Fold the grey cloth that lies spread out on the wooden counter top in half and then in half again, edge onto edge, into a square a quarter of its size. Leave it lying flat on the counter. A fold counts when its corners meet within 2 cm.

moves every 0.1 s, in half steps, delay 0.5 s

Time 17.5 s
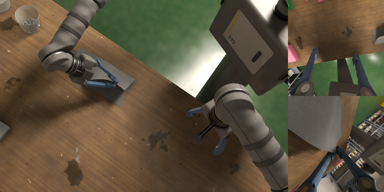C568 R502798378579561497544446571002e496740449 L572751323500600500443500582124e628712268

R500500500500502500500
hold
hold
hold
R484500478492496512500
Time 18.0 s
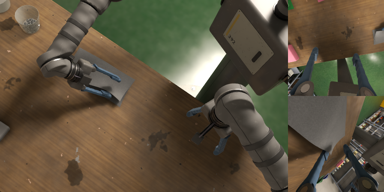C568 R501801376579561498544445571055e496742443 L572751323500600500443500582124e628712268

R468500455484492524540
R450498428472486542540
R443494420466480553540
R453482450466464560540
R472470490472450562540
R490460524476438562500
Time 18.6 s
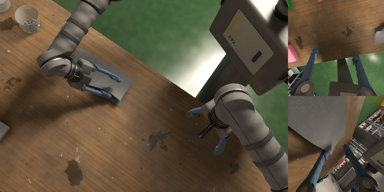C568 R500801376578562497545446571055e496742443 L572751323500600500443500582124e628712268

R499458539477434559500
R506470545480428550500
R511486552482420540500
R518504558486414530500
R521516561490412522500
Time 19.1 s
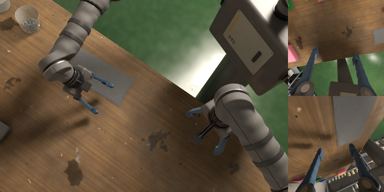C568 R491799364553585494542480588095e496734441 L572751323500600500443500582124e628712268

R522520562492410518500
R522524562492410516500
R523522560492408516500
R523524560492410516500
R520526552494420516500e510488554
